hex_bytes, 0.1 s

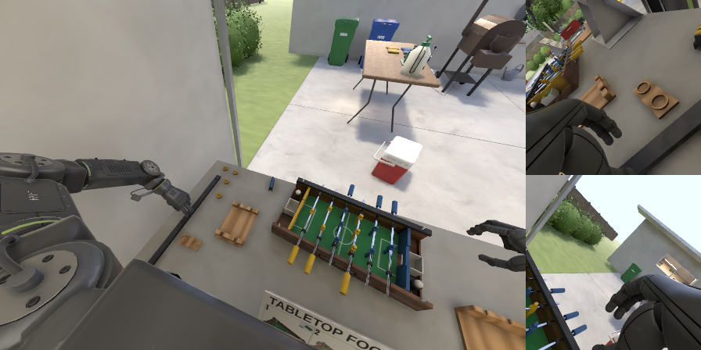R 473 384 139, 1 91 41, 2 -41 91, 38, tips 12 14 105, 20 64 105, 5 65 105, -8 34 56, -18 33 50. L -322 623 359, 0 100 -1, -92 0 38, 35, tips 13 -16 104, 20 -63 106, 5 -63 105, -8 -33 56, -18 -33 50. Base. Camera 681, 0 75 66, 100 0 0

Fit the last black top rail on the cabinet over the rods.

8008008008008008008958008008008008008008008008008008008008008008007FC7FD876800800800919800800800800800800800800800800800800800800800800800800
